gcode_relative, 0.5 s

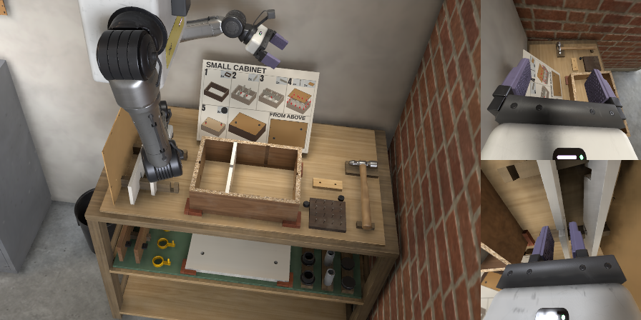R -14 116 127, 0 0 -100, -100 -1 0, 30. L 352 324 434, 89 -13 -44, -18 -98 -6, 94. Base. Camera 353 -1102 1416, -5 69 -73, 99 12 5

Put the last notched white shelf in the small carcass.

T1 G91 G1 X-0.6 Y0.0 Z-29.6 A-0.1 B-0.2 C0.0 S36.5
